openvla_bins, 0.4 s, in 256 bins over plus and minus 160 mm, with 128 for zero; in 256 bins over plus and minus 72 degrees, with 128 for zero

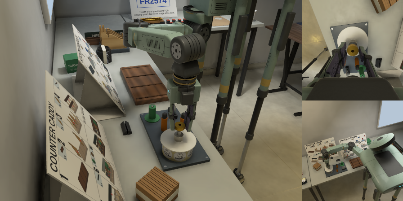R 90 71 778, -1 84 55, -99 8 -14, 35. Base. Camera 612, 2 -84 -55

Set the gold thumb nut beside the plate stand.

128 128 128 127 196 173 81 128 128 128
